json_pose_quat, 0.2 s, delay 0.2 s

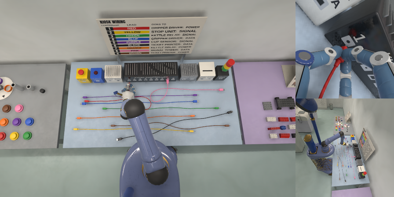R 614 168 55, 91 -2 -42, 18 -89 43, 4, tips 0 -12 145, 4 1 141, -11 8 146. Base. Camera 189 39 1264, 26 0 -97, -3 -100 0
{"arm": {"position": [0.614, 0.168, 0.055], "rotation": [0.139, 0.820, 0.195, 0.520], "gripper": 0.004, "thumb": [0.000, -0.012, 0.145], "index": [0.004, 0.001, 0.141], "middle": [-0.011, 0.008, 0.146]}, "base": [0.000, 0.000, 0.000]}

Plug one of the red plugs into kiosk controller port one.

{"arm": {"position": [0.628, 0.167, 0.055], "rotation": [0.139, 0.819, 0.194, 0.522], "gripper": 0.000, "thumb": [-0.001, 0.003, 0.137], "index": [0.004, 0.001, 0.142], "middle": [0.001, -0.009, 0.135]}}
